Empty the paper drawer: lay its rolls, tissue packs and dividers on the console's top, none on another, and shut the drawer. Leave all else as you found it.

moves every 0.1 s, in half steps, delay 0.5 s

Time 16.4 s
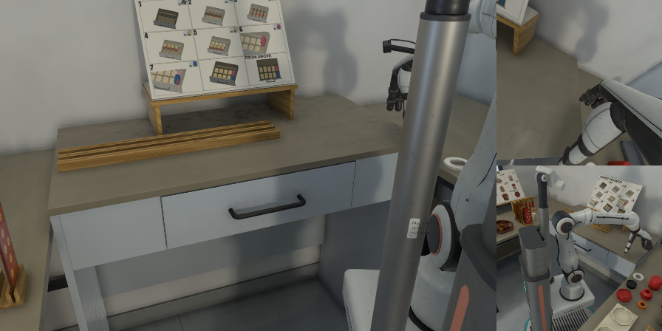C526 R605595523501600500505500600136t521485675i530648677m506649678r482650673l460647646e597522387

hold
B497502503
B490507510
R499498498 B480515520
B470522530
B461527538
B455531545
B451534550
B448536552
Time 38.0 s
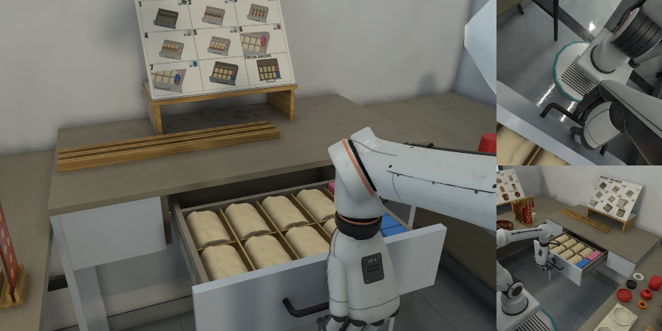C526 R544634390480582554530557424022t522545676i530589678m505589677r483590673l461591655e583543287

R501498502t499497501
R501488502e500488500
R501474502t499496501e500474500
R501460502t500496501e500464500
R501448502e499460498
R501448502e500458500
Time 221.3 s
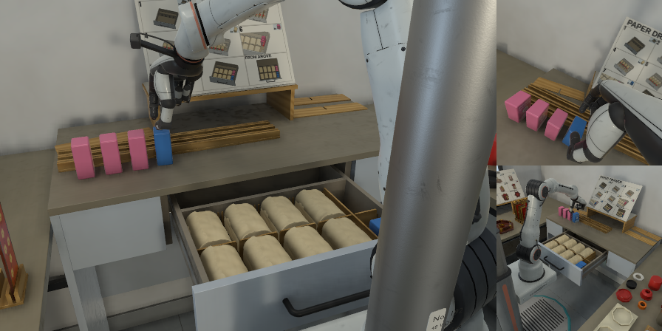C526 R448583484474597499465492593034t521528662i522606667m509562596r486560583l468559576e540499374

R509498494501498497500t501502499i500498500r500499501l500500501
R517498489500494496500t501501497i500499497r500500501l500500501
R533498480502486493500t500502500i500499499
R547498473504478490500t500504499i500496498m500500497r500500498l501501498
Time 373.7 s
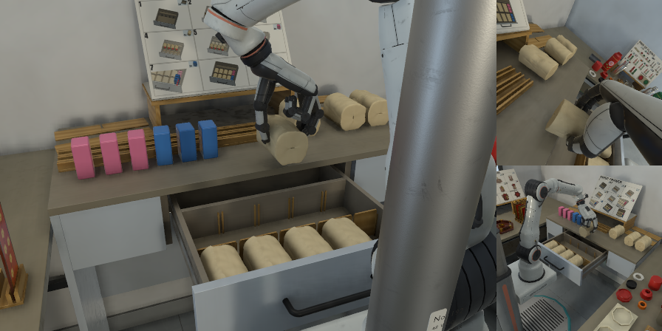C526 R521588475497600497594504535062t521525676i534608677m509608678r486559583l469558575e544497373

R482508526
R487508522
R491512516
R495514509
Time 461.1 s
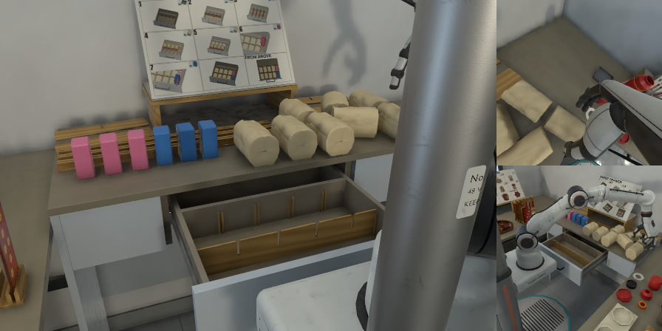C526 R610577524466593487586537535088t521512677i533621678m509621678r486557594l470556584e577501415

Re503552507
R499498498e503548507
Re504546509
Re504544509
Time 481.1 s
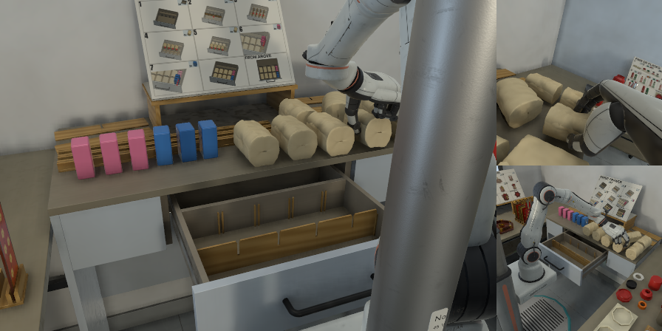C526 R581595509515592536590472533050t522528677i533599678m509600678r486560582l469558574e555498379

R496502501
R498500501
hold
hold
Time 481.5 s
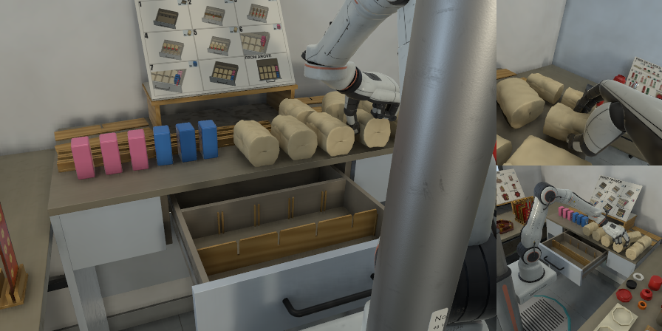C526 R581596510515592536590472533050t522528677i533599678m509600678r486560582l469558574e554499381

hold
R502500499501500502500t500506500i500498500r500500501l501500501
Rt500503500i500501500m500500499r500498506l500500503
Rt500496500i500509500m500508499r500499505l501498507
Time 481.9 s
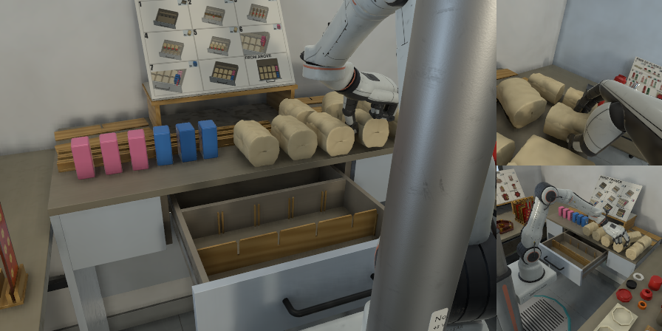C526 R580596511515592536590472533050t521528677i533599678m509600678r486560582l469558574e554499382

Rt500495500i500509500m500509500r500498509l500498504
Ri500508500m500507500r500499507l500499503
Rt500498500r500498504l500500502
Ri500501500m500501500r500500502
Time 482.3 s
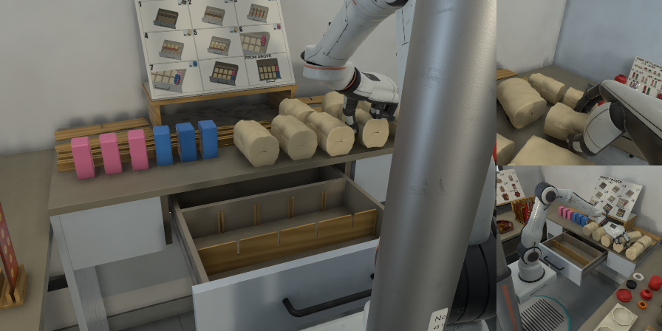C526 R580596511515592536590473533051t521528677i534600678m509600678r486560583l469558575e554499382

Rt501498500i500501500m500501500l501500502
Rt501496500i500503500m500503500l501500502
Rt501496499
Rt501497499l500499501
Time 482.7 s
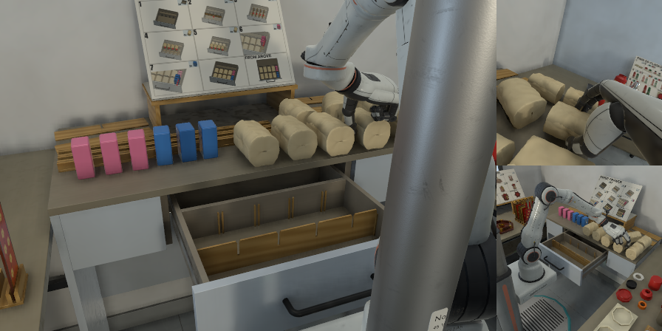C526 R580596511515592536590473533067t521522677i534610678m509610678r486557593l469556581e554499382

Rt500496499i500502500m500502500l500499501
Rt500494500i500504500m500504500
R499498498i500503500
R499494498t500496500
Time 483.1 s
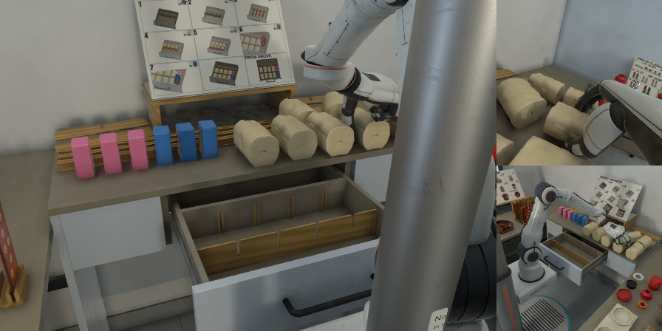C526 R580596511515592536590473533072t521519677i534613678m509613678r486557594l470556583e554499382

R499492498
R497488499t500499500
R495486498
R495484498t500500501
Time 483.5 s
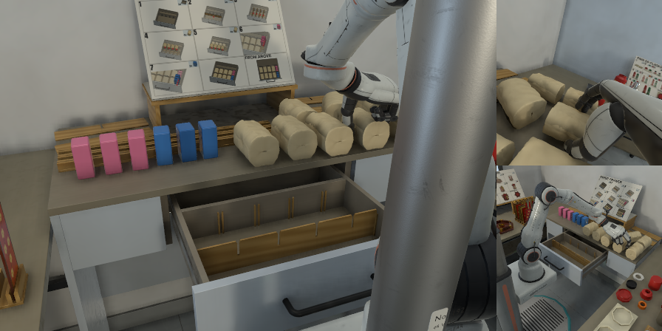C526 R580596511515592536590473533081t522515676i534617678m509616678r486557594l470555584e554499382

R497484497t500501501
R499484496t500502501
R499484496t500502500
R499476492
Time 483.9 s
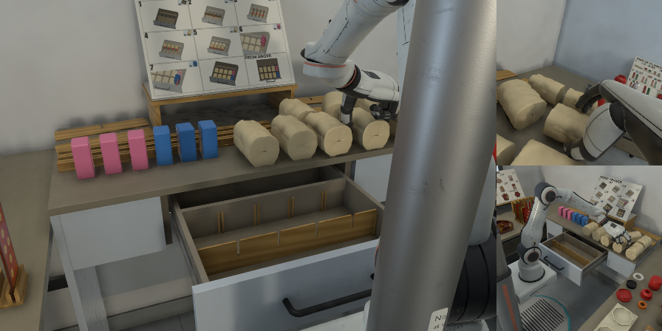C526 R580595511515592536590473533083t521512676i534617678m509618678r486557594l470555584e554499381

R500464485
R501460480
R502462482
R502464482
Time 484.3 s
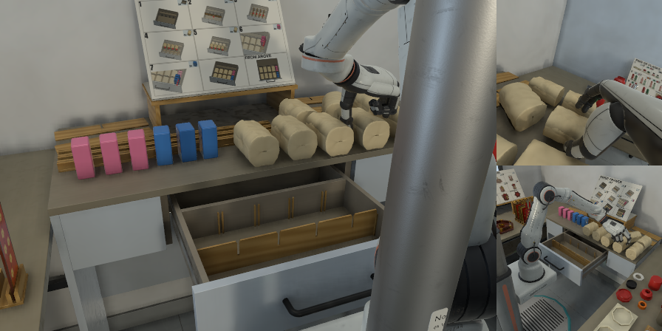C526 R579592511515592536590473533082t521514677i534617678m509618678r486557594l470555584e554498380

R502466484
R500478489
R500492496
hold
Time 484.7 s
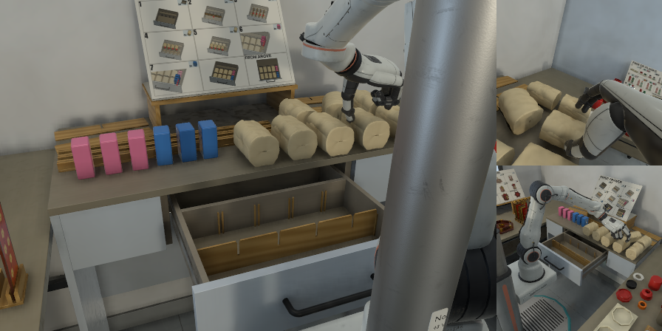C526 R579584508515592536590473533081t521515677i534617678m509618678r486557594l470555584e555497375

hold
R497498510498502501500t500497500i500504500m500503500
R492496524498504501500t500496500i500505500m500505500
R487494548497508503500
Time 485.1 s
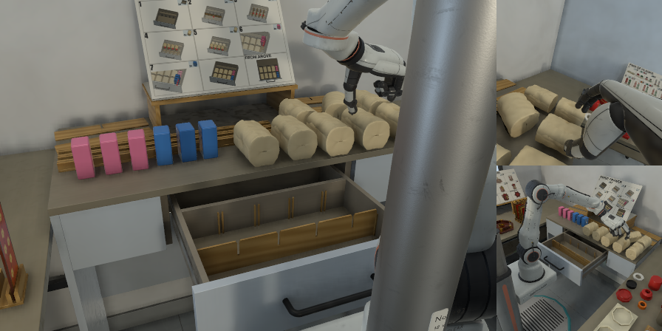C526 R579579505515592536590473533081t521515677i534617678m509618678r486557594l470555584e555495370

R482490568495512504500
R479492582495516504500
R479492588495516504500t500498500i500501500m500501500
R480498581496514506500
R480502575498514505500t500499500
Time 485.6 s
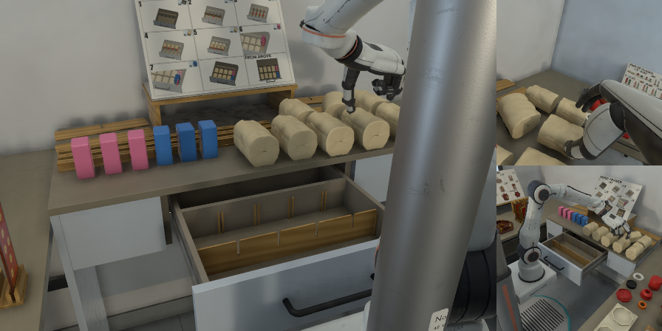C526 R578579508515593535591473532086t521513677i534621678m509620678r486557594l470555584e555496373

R481506566499512503500
R482508563499510503500
R486510557501508502500
R489512547500506500500
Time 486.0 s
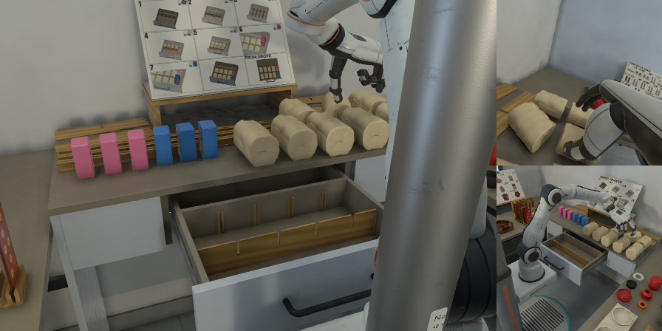C526 R574577524515594529595478522090t521511677i534622678m509622678r486557594l470555584e551505393

R492518533500504500500
R494524522
R496524512503502501500
R498522507
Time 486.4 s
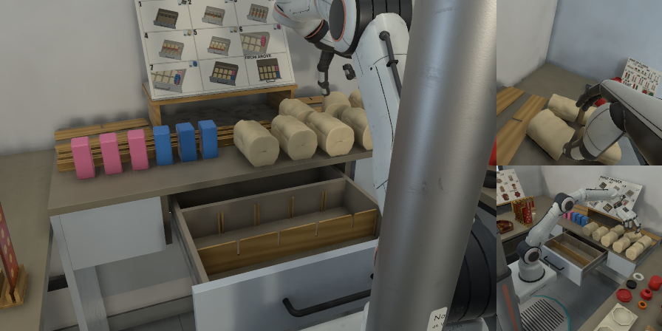C526 R569579540515596524597482513092t521510677i534623678m509623678r486557594l470555584e547521413

R500516504
R500510500
hold
hold
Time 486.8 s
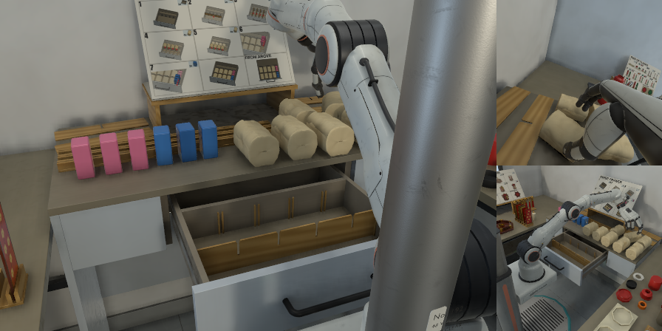C526 R567584548515596522598482509092t521510677i534623678m509623678r486557594l470555584e544534423

hold
R500498500
hold
hold
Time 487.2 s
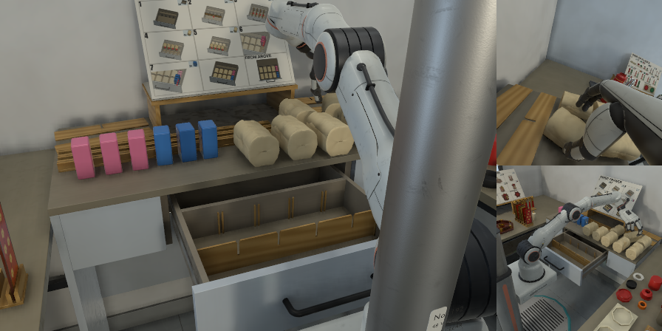C526 R567588549515596523598483509092t521510677i534623678m509623678r486557594l470555584e544537424

hold
R501502497
R501508497
R499510498
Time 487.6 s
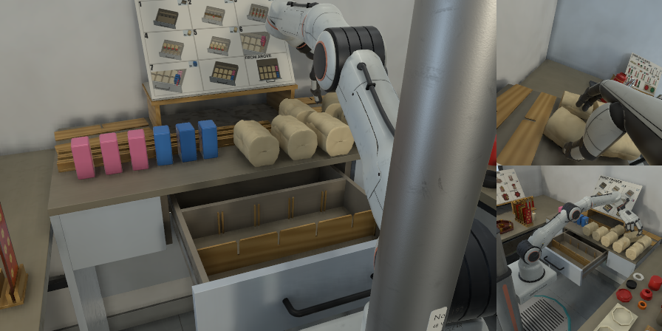C526 R567588549515596523598483509092t521510677i534623678m509623678r486557594l470555584e544537424

R500508500
R500508500
R502510499
R500510500
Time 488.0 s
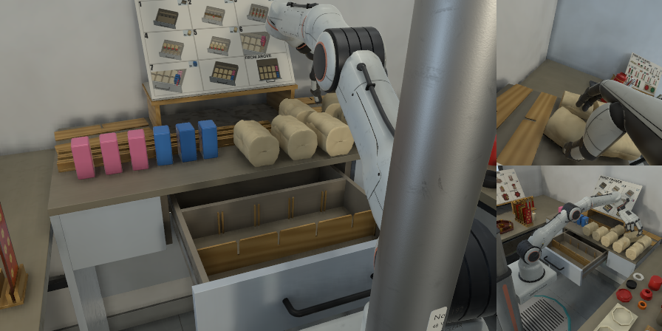C526 R567588549515596523598483509092t521510677i534623678m509623678r486557594l470555584e544537424

R500508500
R500508500500498500500
R499508498
R499510498
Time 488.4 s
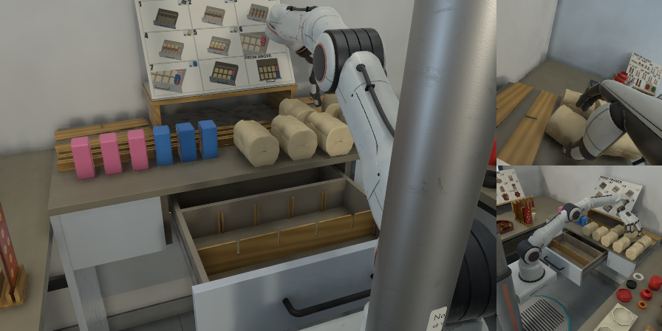C526 R567591550515596523598482509092t521510677i534623678m509623678r486557594l470555584e544537425

R499508498
R500508500
R500508500
R500510500
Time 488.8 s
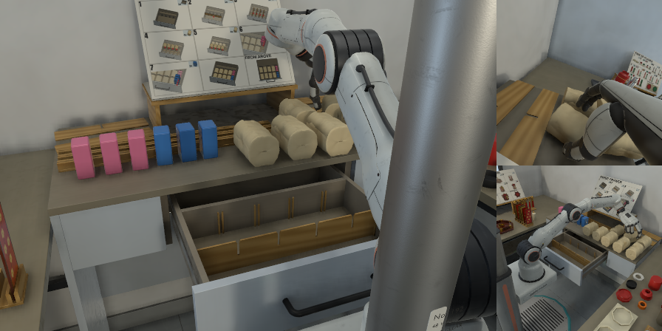C526 R567593550515596523598482509092t521510677i534623678m509623678r486557594l470555584e544538425

R500508500
hold
R501498497
hold
